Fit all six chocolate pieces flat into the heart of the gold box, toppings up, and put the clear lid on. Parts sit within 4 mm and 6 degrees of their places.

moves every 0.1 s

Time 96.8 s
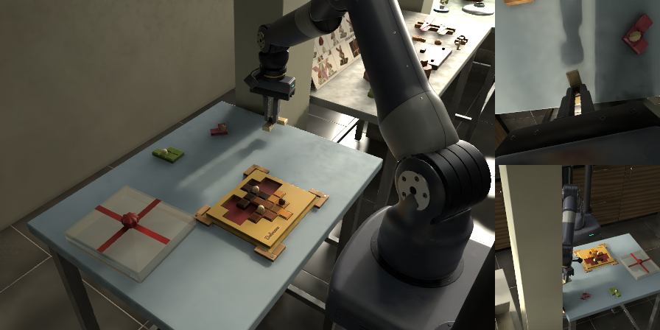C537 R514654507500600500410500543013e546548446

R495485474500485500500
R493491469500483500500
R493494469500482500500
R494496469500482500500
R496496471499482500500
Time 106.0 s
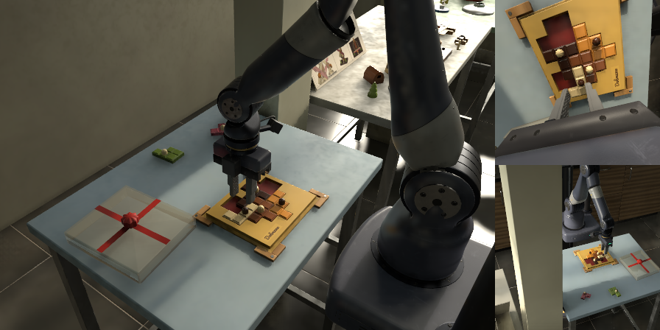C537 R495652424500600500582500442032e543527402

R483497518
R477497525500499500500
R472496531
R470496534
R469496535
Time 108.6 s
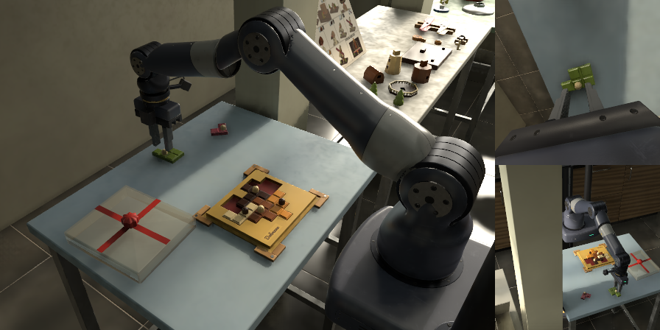C537 R444657478500600500584500446032e509570433

R500510500
R501509500
R501508500
R501505500500499501500
R501502500
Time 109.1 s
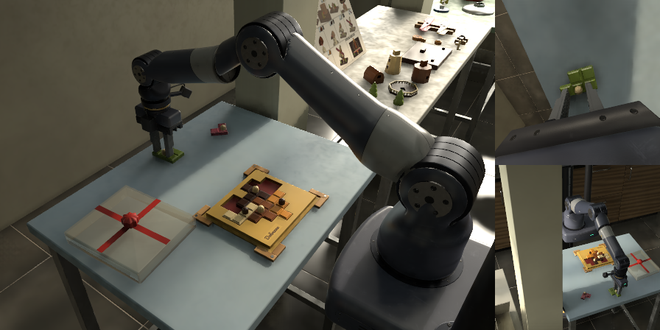C537 R444662479500600500584500446032e509572434

R501500500500500500500
hold
hold
hold
R501499499500500500495
hold
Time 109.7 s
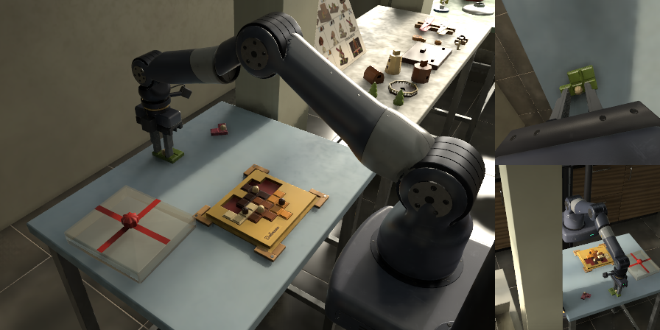C537 R444662479500600500584500446027e508572434

R501499500500500500495
R501499500500500500495
R501499500500500500495
R501499500500500500495
R501499500500500500495
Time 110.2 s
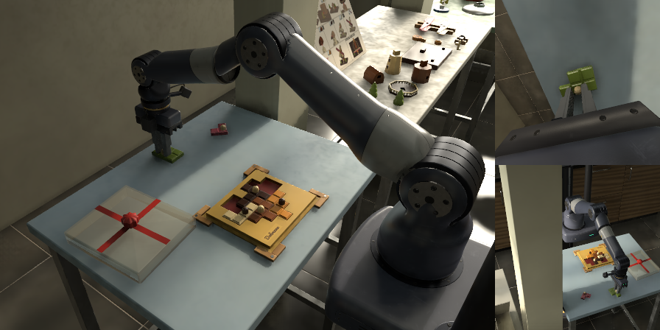C537 R444662479500600500584500446014e508572434

R501499500500500501495
R501499500500500501495
hold
R501500500500500500496
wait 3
R501495499
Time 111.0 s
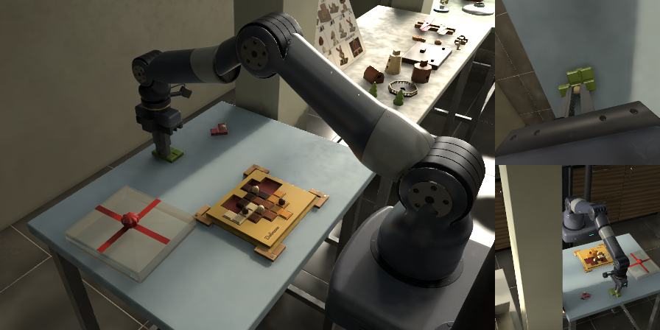C537 R444662479500600500584500446013e509572434

R501490499
R501482500
R503476499
R513475493500501500500
R524478487
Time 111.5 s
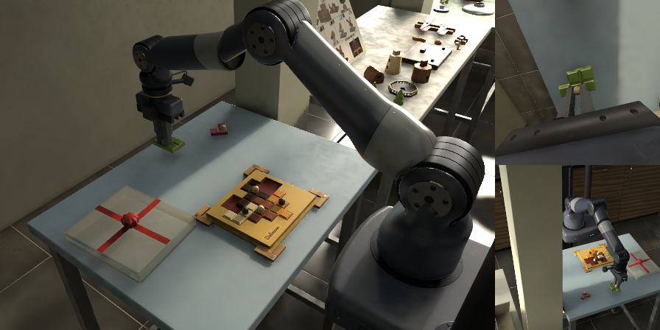C537 R446653477500600500584500446013e511565432

R532486483
R536495480
R537500479
R537499480
R537499480
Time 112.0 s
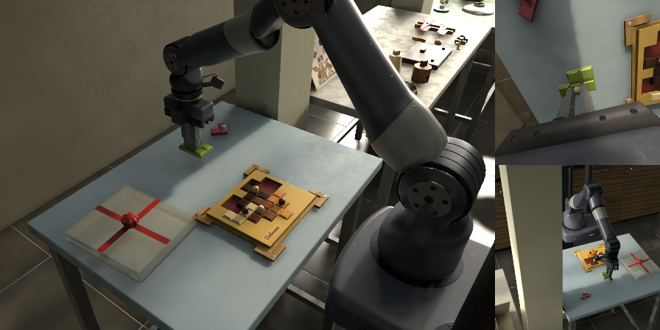C537 R466650466499600500584501445013e523547425

R537499480
R537499480
R538498480
R538498480
R538498479
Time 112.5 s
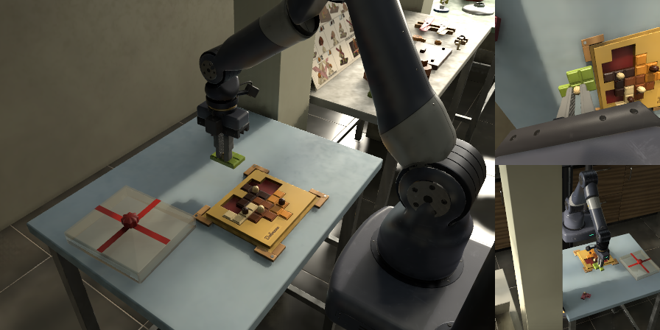C537 R487650455499600500584501445013e535535418

R537499479499501499500
R537500479
R536502480
R532505483
R522512489
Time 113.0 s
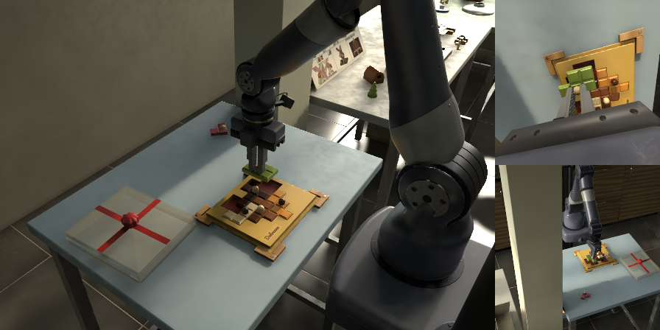C537 R505652445500600499583500445013e546528412

R511517495500501500500
R503515498
R501509499
hold
hold
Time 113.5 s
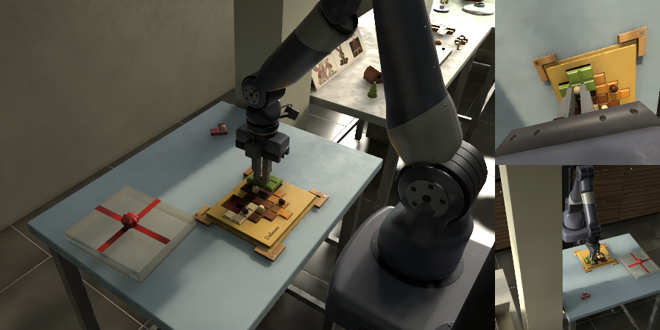C537 R506657444500600499583500444013e544529414

hold
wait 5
R500500501
R500501501
R501501501
R501502500
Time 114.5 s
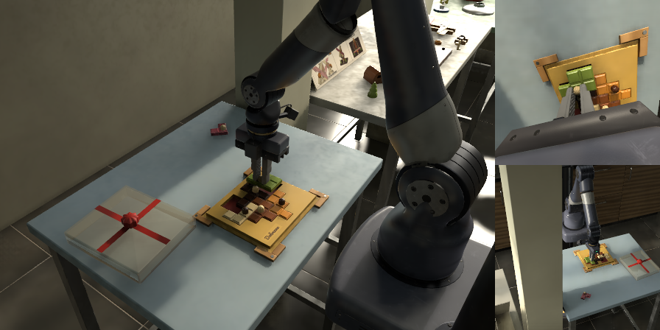C537 R506658445500600499583500444013e543530414

R501503500
R501504500
R501504500
R501503500
R500503500
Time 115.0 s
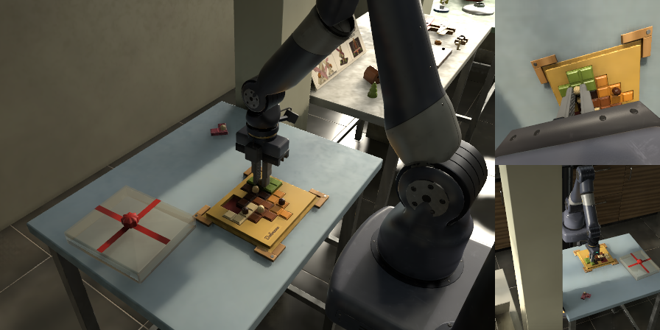C537 R506660445500600499583500444013e542531415

R500503500
R501503500
R501502500
R501502500
hold
